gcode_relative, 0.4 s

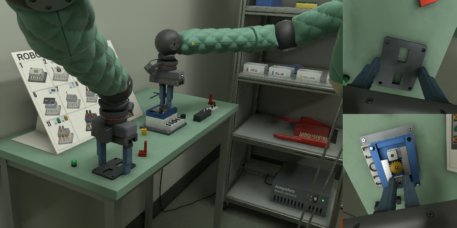R 677 203 875, 0 0 -100, 92 40 0, 14. L 474 517 813, 1 1 -100, -93 -35 -1, 69. Base. Camera -243 906 1224, 74 -59 -32, -61 -79 4

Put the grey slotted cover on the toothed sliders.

T1 G91 G1 X0.0 Y0.0 Z0.0 A0.0 B0.0 C0.0 S28.6
T2 G91 G1 X0.0 Y0.0 Z0.0 A0.0 B0.0 C0.0 S59.2
